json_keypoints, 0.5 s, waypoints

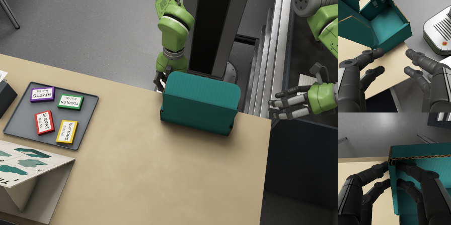R 469 -49 51, 14 0 -99, 1 100 0, 6, tips 19 -13 145, 18 9 145, -18 10 146, -18 -11 146. L 493 276 141, 0 -71 -71, -82 41 -41, 36, tips 19 26 146, 18 -26 147, -18 -27 147, -18 26 147. Base. Camera 965 71 841, -45 -11 -88, -27 96 2
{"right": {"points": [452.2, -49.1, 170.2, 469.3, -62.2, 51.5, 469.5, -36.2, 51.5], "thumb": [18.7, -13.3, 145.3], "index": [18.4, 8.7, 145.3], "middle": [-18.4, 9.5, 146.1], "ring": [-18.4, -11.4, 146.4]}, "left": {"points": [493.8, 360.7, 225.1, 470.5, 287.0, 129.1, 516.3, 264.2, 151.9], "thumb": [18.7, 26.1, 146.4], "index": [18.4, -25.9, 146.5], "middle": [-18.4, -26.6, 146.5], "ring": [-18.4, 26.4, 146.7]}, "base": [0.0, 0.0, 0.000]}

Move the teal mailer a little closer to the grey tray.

{"right": {"points": [460.9, -51.4, 170.7, 478.1, -61.5, 51.9, 478.2, -41.5, 51.9], "thumb": [18.7, 6.0, 135.0], "index": [18.4, -22.3, 126.2], "middle": [-18.4, -23.8, 125.1], "ring": [-18.4, 23.7, 124.6]}, "left": {"points": [495.9, 363.1, 228.0, 472.9, 293.6, 128.9, 516.3, 267.7, 152.7], "thumb": [18.3, 26.1, 146.6], "index": [18.4, -25.7, 146.7], "middle": [-18.4, -25.6, 146.1], "ring": [-18.4, 26.2, 146.8]}}
